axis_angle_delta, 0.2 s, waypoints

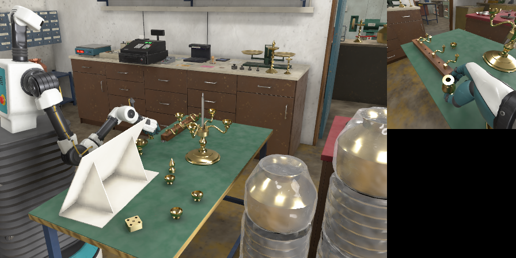R 548 -289 66, 40 41 -82, 73 -69 0, 30, tips 14 22 124, 24 69 125, 6 66 125, -10 43 56, -22 42 51. Base. Camera -533 -1572 740, 69 62 -37, 67 -75 -1

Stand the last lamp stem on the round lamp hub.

position: 0.0 -1.2 4.3; rotation: 0.03 0.02 -1.00 5.3; gripper: 1.6; thumb: 0.2 1.5 -0.3; index: -0.1 -0.8 -0.2; middle: 0.0 -0.6 -0.2; ring: 0.0 0.0 0.0; little: 0.0 0.0 0.0
base: 0.0 0.0 0.0
